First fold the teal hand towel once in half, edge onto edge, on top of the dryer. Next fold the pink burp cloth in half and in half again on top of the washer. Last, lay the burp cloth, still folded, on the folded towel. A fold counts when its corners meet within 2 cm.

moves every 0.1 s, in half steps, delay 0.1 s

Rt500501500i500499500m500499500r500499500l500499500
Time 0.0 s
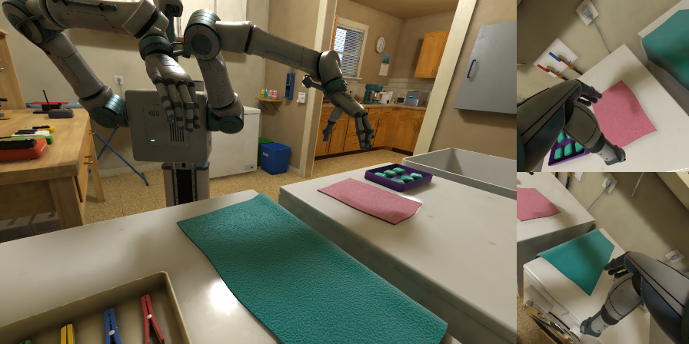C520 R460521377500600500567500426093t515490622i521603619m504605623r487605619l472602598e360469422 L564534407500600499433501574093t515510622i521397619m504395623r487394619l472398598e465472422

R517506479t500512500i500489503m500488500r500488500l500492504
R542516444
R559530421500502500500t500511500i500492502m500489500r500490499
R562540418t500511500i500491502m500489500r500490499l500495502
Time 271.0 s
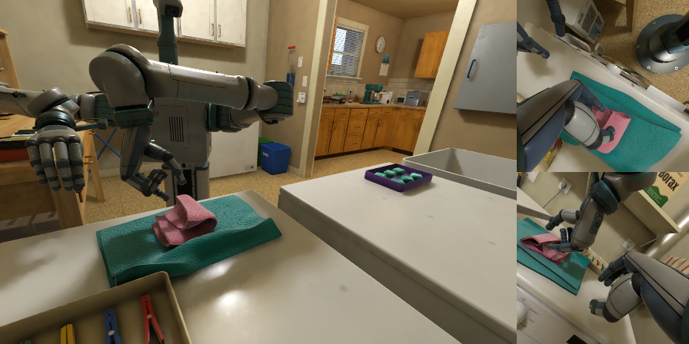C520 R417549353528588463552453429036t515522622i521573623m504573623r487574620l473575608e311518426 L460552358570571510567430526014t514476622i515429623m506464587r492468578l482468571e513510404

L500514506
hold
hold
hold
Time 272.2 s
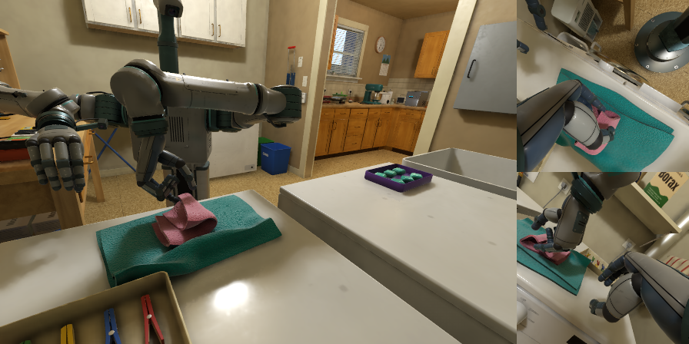C520 R417549353528588463552453429036t515522622i521573623m504573623r487574620l473575608e311518426 L465556362570571509567431527014t514476622i515429623m506464587r492468578l482468571e519512407

L504490501
L504490499e500500500
L503490497e500500500
L505492495
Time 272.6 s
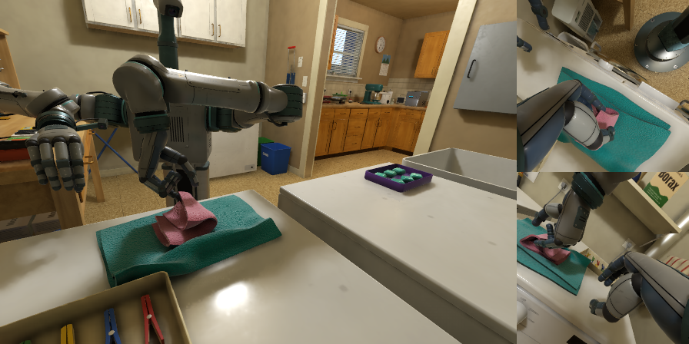C520 R417549353528588462552453429036t515522622i521573623m504573623r487574620l473575608e311518426 L466553362570571509567431527014t514476622i515429623m506464587r492468578l482468571e520511408

L505494495
L504494493
hold
hold
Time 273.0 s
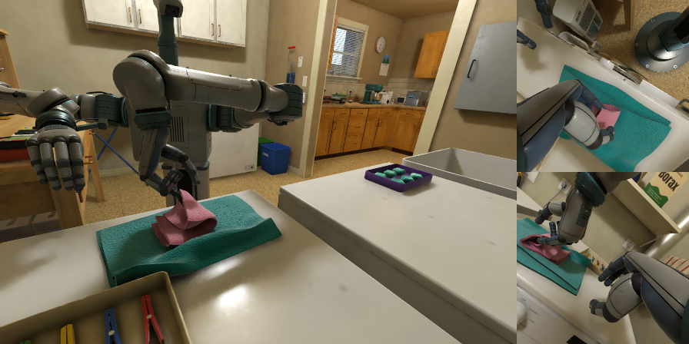C520 R417549353528588462552453429036t515522622i521573623m504573623r487574620l473575608e311518426 L467552361570571509567431527014t514476622i515429623m506464587r492468578l482468571e520511408

hold
L498502500t501495500i500503500
L498504499
L496504499
L496504499t500496500i500503500
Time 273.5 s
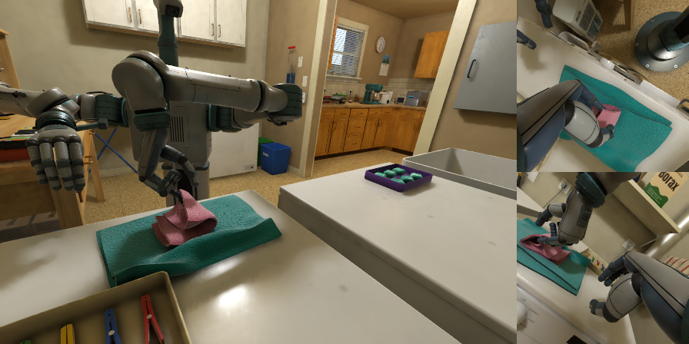C520 R417549353528588462552453429036t515522622i521573623m504573623r487574620l472575608e311518426 L467553361570571509567431527009t515472622i515432623m506464587r492468578l482468571e519511408

L496504499t500496500i500503500
L495506497i500503500
Lt500496500i501504499
L498504499t500496500i501505499
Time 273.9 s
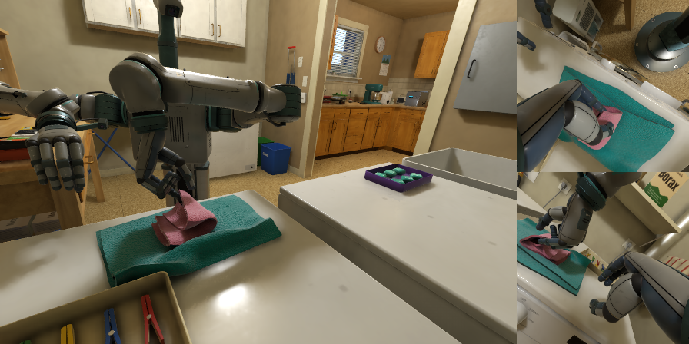C520 R417549353528588462552453429036t515522622i521573623m504573623r487574620l472575608e311518425 L465554360570571509567431527003t515468622i515435623m506464587r492468578l482468571e519511407

L496504499i500502500
Lt499496500i499498500
L498502499
Lt500496500i501503500
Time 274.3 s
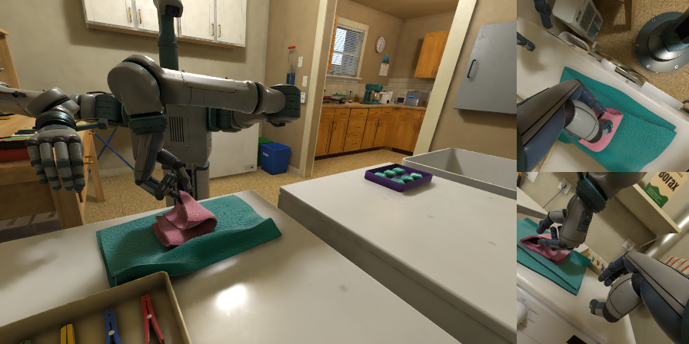C520 R417549353528588462552453429036t515522622i521573623m504573623r487574620l473575608e311518426 L465554360570571509567431527000t515464622i516437622m506464587r492468578l482468571e518512407

Lt500496500i501504499
Lt500496500i501505499
Lt500496500i500505499
Lt500495499
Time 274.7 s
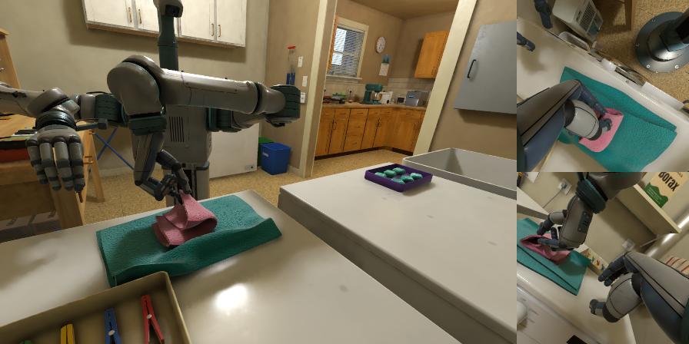C520 R417549353528588462552453429036t515522622i521573623m504573623r487574620l472575608e311518426 L465554360570571509567431527000t515461622i517441622m506463587r492468578l482468571e518512407

Lt500495499
Lt500494499i501504499
hold
Lt500493499i501504499
L498500500
L495502495t500492498
L494502491500498500500t500496498
